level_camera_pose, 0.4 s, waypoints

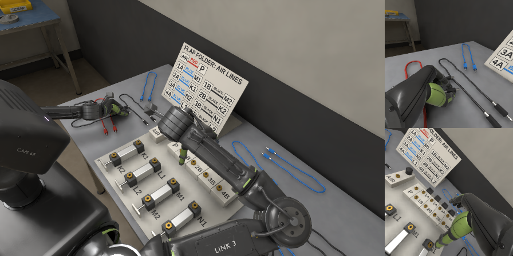R 38 576 477, 0 100 0, 61 0 79, 96, tips 15 -12 123, 21 106 124, 4 106 125, -13 107 122, -28 104 102. L -284 817 896, 63 73 26, 38 0 -93, 1, tips 15 -34 124, 16 -57 125, 6 -43 69, -10 -40 61, -21 -40 55. Base. Camera 826, 4 71 70, 100 -6 0
R509644369500600500561500579096t500500500i500500500m500500500r500500500l500500500 L429704474563573526538500407001t500500500i500500500m500500500r500500500l500500500 B500500500

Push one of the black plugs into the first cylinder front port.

L429696472563573526538500407000t501486496i502514495m500500496r500500497l500500497
